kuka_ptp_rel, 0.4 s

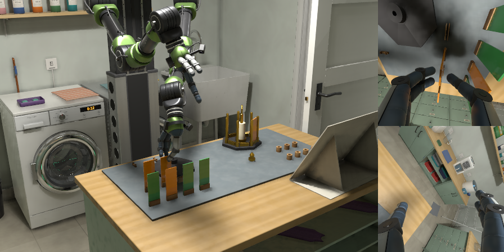R joints 2 51 74 15 -107 23, 845 -226 1293, 80 -4 -59, 53 -42 74, 126, tips 0 -75 146, 12 74 147, -12 74 147. L joints -38 43 42 -14 -50 -132, 624 -216 986, -10 -25 -96, 99 -2 -10, 22, tips 0 20 146, 12 -19 147, -12 -19 146. Torso joints 787. Base. Camera 1845 -883 1573, -80 50 -32, 54 84 -2

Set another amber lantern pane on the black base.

L: PTP_REL {A1 -0.10, A2 0.39, A3 -1.26, A4 -0.30, A5 0.81, A6 0.43}
L: GRIP(21.9)
